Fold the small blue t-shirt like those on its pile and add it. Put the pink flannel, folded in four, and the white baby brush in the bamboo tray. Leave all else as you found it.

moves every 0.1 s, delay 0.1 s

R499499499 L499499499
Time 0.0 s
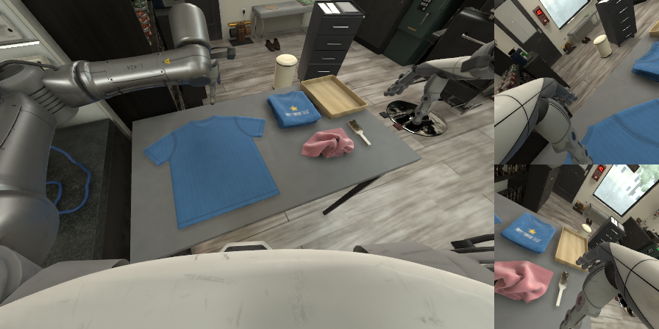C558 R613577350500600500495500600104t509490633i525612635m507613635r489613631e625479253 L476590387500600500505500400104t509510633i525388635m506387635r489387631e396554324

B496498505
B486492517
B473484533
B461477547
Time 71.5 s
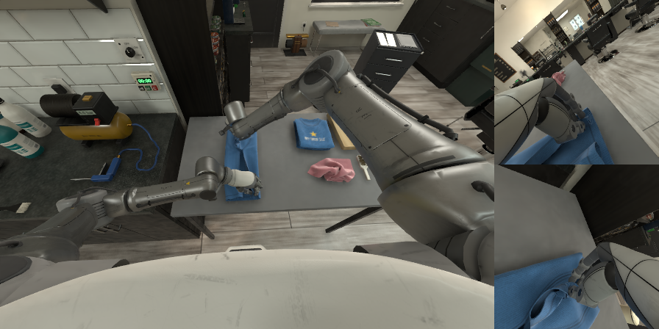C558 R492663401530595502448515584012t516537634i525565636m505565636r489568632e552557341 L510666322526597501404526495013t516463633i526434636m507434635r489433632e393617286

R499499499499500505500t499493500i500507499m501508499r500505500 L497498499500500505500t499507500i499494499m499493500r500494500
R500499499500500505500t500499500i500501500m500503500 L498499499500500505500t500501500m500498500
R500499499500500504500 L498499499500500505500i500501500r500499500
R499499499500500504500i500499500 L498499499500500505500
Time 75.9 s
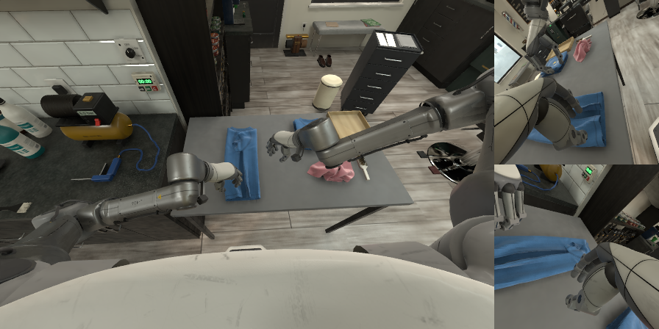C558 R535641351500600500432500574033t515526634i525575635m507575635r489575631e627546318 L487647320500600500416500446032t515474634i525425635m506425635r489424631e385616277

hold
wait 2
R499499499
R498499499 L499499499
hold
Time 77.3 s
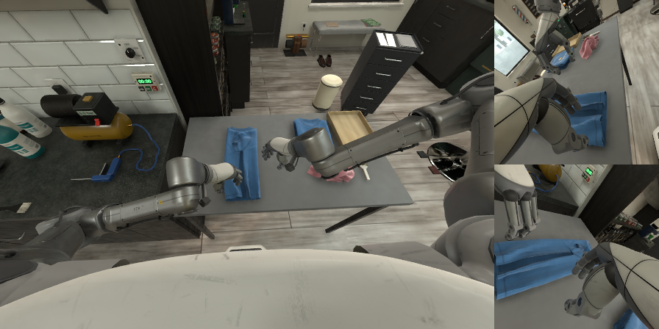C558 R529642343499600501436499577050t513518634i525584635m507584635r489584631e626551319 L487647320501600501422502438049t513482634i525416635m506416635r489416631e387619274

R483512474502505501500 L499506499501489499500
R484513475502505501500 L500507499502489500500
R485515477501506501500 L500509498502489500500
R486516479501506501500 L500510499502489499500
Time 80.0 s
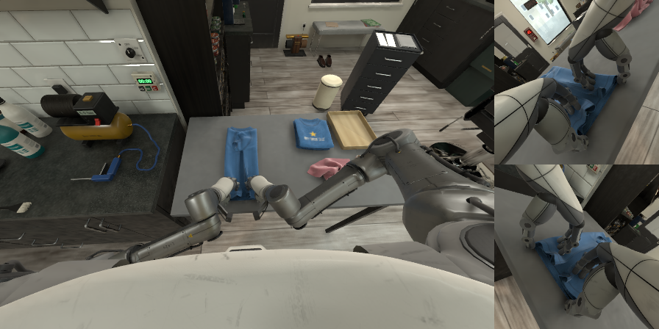C558 R512669321496600507451492587050t513518634i525584635m507584635r489585631e607593320 L487669320503600508459509409050t513482634i525416635m506416635r489416631e401637247

R499501501t501504500i500496500m500496500r500495500 L500502501t501496500i500504500m500504500r500505500
R499502502i500495500m500495500 L500503502t501495500
R499502503i500495500m500495500r500495500 L500503502i500504500m500505500r500505500
R500502503t501505500i500495500m500495500r500495500 L500503503i500504500m500504500r500505500
R500502503i500495500m500495500r500495500 L500503503i500504500m500504500r500505500
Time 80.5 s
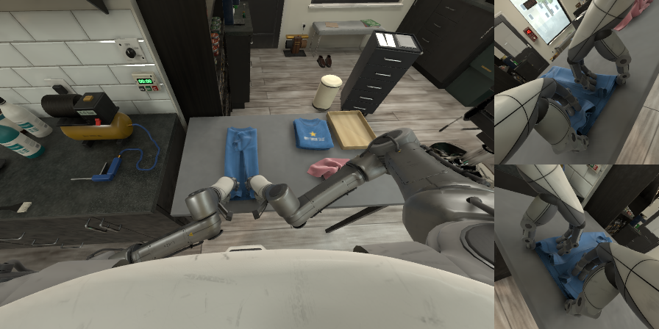C558 R512669322496600507451492587046t513518634i525580635m507580635r489580632e606593321 L487669321503600508459508409047t513482634i525419635m506420635r489420631e401637248

R500502503i500495500m500495500r500495500 L500503503i500504500m500504500r500505500
R500502503t501505500i500495500m500495500r500495500 L500503503t501494500i500504500m500504500r500505500
R500502503t501505500i500495500m500495500r500495500 L500503503i500504500m500504500r500505500
R499502503t501505500i500495500m500495500r500494500 L499503503t501493500i500504500m500504500r500505500
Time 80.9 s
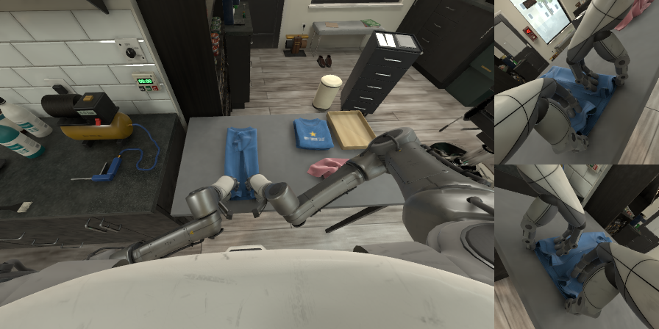C558 R511669323496600507451492587038t514520634i525574635m507573635r489573632e606592321 L487669322503600507459508409041t513483634i525424635m506426635r489427631e402637250

Rt501506500i500495500m500495500r500494500 L499503503i500504500m500504500r500505500
R500502502t501506500i500494500m500495500r500494500 L499503503t501493500i500505500m500504500r500505500
R500502503t501507500i500494500m500494500r500494500 L500503503t501492500i500505500m500504500r500505500
Rt501507500i500494500m500494500r500494500 L500503503t501492500i500505500m500504500r500505500
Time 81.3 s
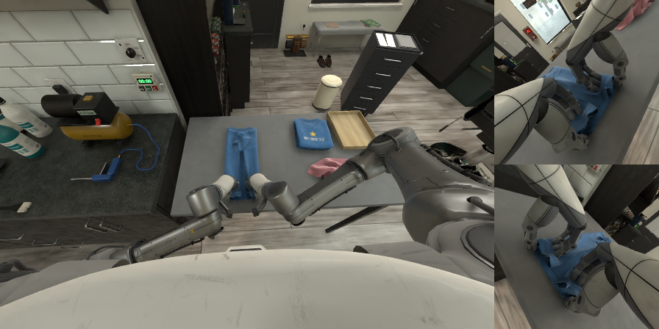C558 R511669324496600507451492587031t514522634i525570636m507569636r489567632e606592321 L487669323503600507459508409036t513481634i525428635m506430635r489433631e402637250

R500502502t501506500i499493500m500494500r500494500 L499504503t502491499i500505500m500504500r500505500
R500502502t501506500i499493500m500494500r500494500 L499504502t502491499i500505500m500504500r500505500
Rt501506500i499492499m500494499r500494500 L499503502t502491500i500506500m500504501r500505500
R501503501t501506500i500492499m500493499r500494499 L500503502t501493500i500506500m500504500r500505500
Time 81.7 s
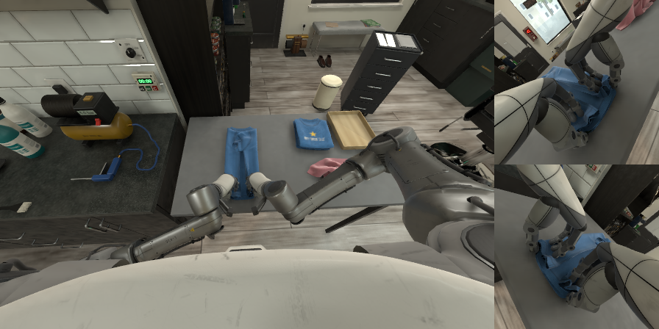C558 R511669325495600507451491587015t515530634i525562636m507561636r489558632e606592321 L487669324504600507459508409024t514475634i525434636m506435635r489440632e402637251

Rt501506500i500492499m500494499r500495499 Lt501494500i500507499m500505500r500506500
Rt501507500i500498499m500494500 L499503500t501493500i499507500m500505500r500506500
Rt501507500m499494500 Lt501494500i499507499m500505500
Rt501508499m499498499 Lt501494500i499501499m500505500
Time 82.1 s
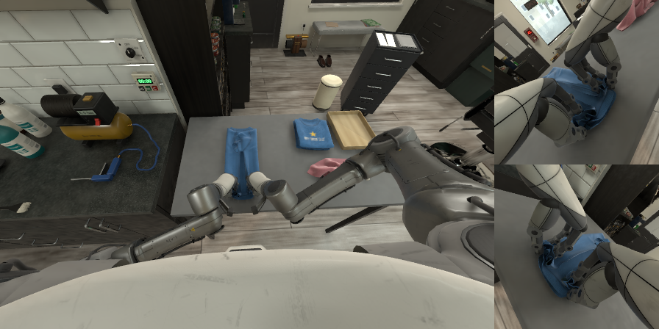C558 R510669326495600508451491587005t516535635i526556636m507556636r489552631e606592321 L488669324504600508459509409011t516467634i526440636m506441635r489447632e402637251

Rt501506499i499498500m499497499 Lt501493500m500506500
Rt502518494i498490497m500492496 Lt501492499m500506499
Rt504531487i496483493m499488495 Lt501491499m500501499
Rt505541479i495478489m499485492 Lt501490497i500504499m500504498
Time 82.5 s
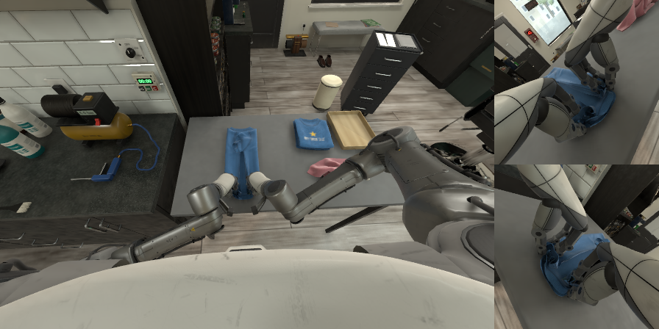C558 R510669326495600508451491587002t516538635i525557636m507556637r489552631e606592321 L488669325504600509459510409005t516463635i525441636m507444636r489449632e402637251

Rt505540479 Lt503476491i498512495m499508496
Rt505540480 Lt504465483i496519491m499513494
Rt505539480 Lt505461480i496521490m499514493
Rt505539480 Lt505462480
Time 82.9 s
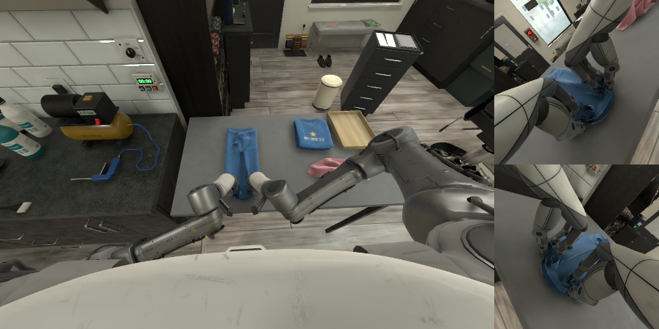C558 R510669326495600508451491587000t517540635i525556636m502554636r489549630e606592321 L488669324504600509459509409001t517460635i523442635m507443636r489449632e402637251

Rt505539480r500502501 Lt505462481
Rt505539480 Lt505462480
Rt505539480 Lt505461480m496514493
R501499500t505539480e499496503 L499499499499499500500t505461480
R502493500499501499500t505539480e499492505 L498493499t505461480
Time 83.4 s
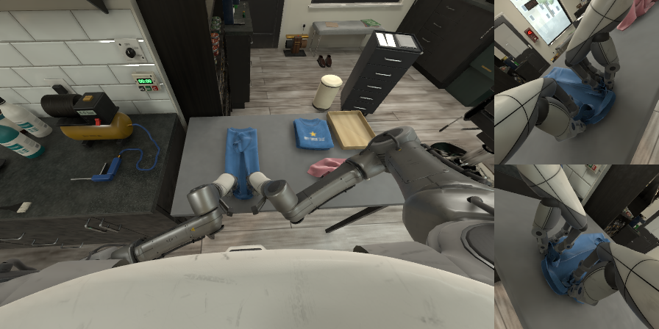C558 R511669326495600508451491587000t517540635i525556636m502554636r489550630e606592321 L488669325504600509459509409000t517460635i522443635m510444636r489449632e402637251

R502485502499502499500t505538480e500488506 L498485501498498501500t505461480i498520490
R502477504498502499500t505538480e501483508 L498477503498498501500t505461480e502497518
R502472508498503498500t505538481e502478510 L498472507498497501500t505461480e503497524
R503470513497504498500t505537481e502474511 L497470512497497501500t505461480m496515493
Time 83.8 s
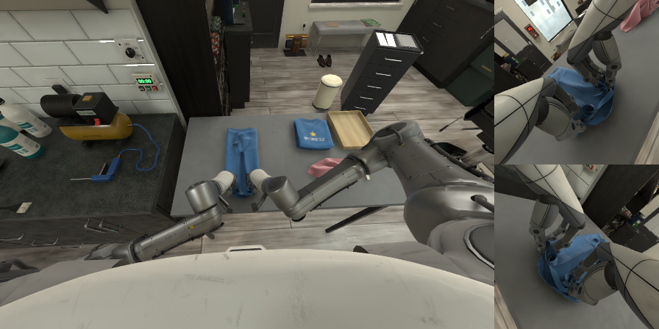C558 R511663326496600506453493588000t517541634i525556636m502553635r489549630e606587323 L487663325503600506461507408000t517460635i525444635m510443636r489449632e403637254

R502471518497504498500t505537481e501471511 L497470517497496502500t505461480i495519491
R502473521497503498500t505537481e502470510 L496472521497496502500t505461480
R502475524498503498500t505537481e502471509 L496475523497497501500t505461480
R501477525498503499500t505537481e501472508 L496477525497497501500t505460480m495516492
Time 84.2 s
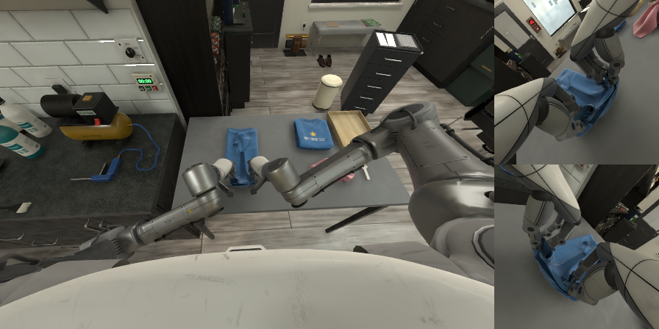C558 R513652334499600501457498590000t517541634i525556636m502553635r489549630e607576327 L485652331501600502466503406000t517460635i527445635m510443637r489449632e406635265

R501480527498503499500t505537481e500470508 L497479527497497502500t505460480
R501482529497502499500t505537481 L497482529498498502500t505460480
R500484531498501498500t505537481 L497484531498499501500t505460480
R500486532498501499500t505537481m503488494 L498486531498499501500t505460480i493518491
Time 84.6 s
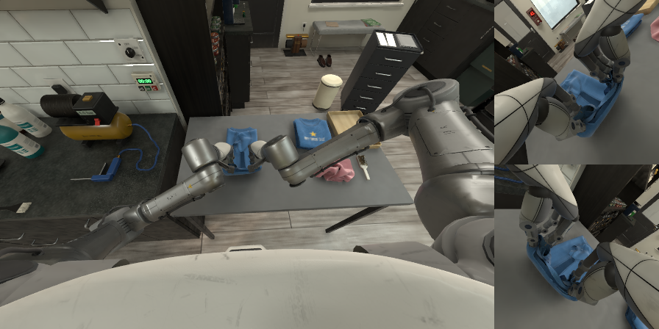C558 R513644343500600498461502592000t517542634i525556636m502553635r489549630e607564330 L484644341500600498470498405000t517459635i527445635m510443637r489449632e409631279

R499488532498500499500t505537481 L498488532498500501500t505460480
R499490532498500499500t505537480e495481505 L498490532498500501500t505460480i493519491
R499492530498500499500t505538480i494477489m498485492e493485505 L498492531t505460479
R499494528t505538480e491489505 L498494529499500500500t505460480
